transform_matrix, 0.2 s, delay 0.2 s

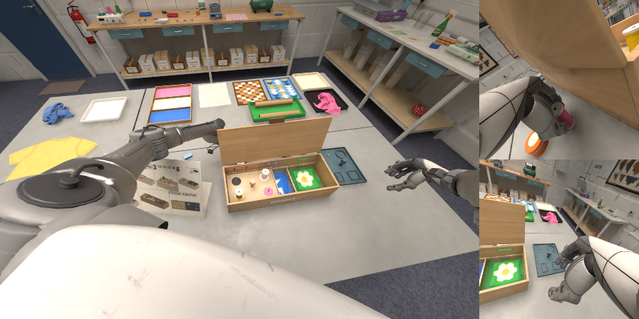R 546 -372 315, 4 26 -97, 98 -17 0, 49, tips 13 18 134, 25 83 135, 7 84 135, -11 84 131. L 623 198 41, -2 -31 -95, -17 94 -31, 29, tips 15 -29 134, 25 -74 135, 6 -74 135, -11 -69 131. Base. Head 20 54. Camera 125 24 800, 54 20 -82, 34 -94 0
right matrix: 0.167 0.985 0.044 0.546 0.951 -0.173 0.255 -0.372 0.259 -0.001 -0.966 0.315; gripper: 0.049; thumb: 0.013 0.018 0.134; index: 0.025 0.083 0.135; middle: 0.007 0.084 0.135; ring: -0.011 0.084 0.131
left matrix: -0.986 -0.166 -0.019 0.623 -0.151 0.937 -0.315 0.198 0.070 -0.307 -0.949 0.041; gripper: 0.029; thumb: 0.015 -0.029 0.134; index: 0.025 -0.074 0.135; middle: 0.006 -0.074 0.135; ring: -0.011 -0.069 0.131
base: 0.000 0.000 0.000
head: 0.351 0.951

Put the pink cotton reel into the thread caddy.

right matrix: 0.167 0.985 0.044 0.546 0.951 -0.173 0.256 -0.372 0.259 0.000 -0.966 0.315; thumb: 0.014 0.018 0.134
left matrix: -0.986 -0.165 -0.019 0.624 -0.151 0.937 -0.315 0.229 0.069 -0.308 -0.949 0.094; gripper: 0.014; thumb: 0.015 -0.041 0.131; index: 0.024 -0.067 0.133; middle: 0.006 -0.071 0.134
